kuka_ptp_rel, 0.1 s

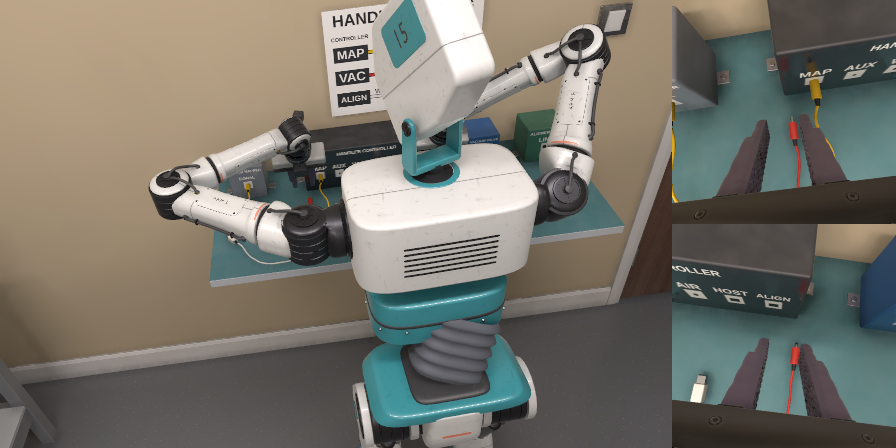R joints 131 28 -127 124 80 -58 99, 472 -115 941, 50 0 -87, -4 -100 -3, 36. L joints 95 60 -90 125 -112 79 -115, 493 230 935, 49 -2 -87, -4 -100 0, 36. Torso joints 305. Base. Camera -749 238 1823, 76 -5 -65, -14 -99 -9

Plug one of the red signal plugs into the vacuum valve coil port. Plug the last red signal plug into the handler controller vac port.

R: PTP_REL {A1 -0.44, A2 1.04, A3 -0.50, A4 0.63, A5 -1.10, A6 -0.17, A7 -0.26}
L: PTP_REL {A1 -0.30, A2 -0.49, A3 -0.27, A4 0.38, A5 -0.88, A6 0.07, A7 1.07}
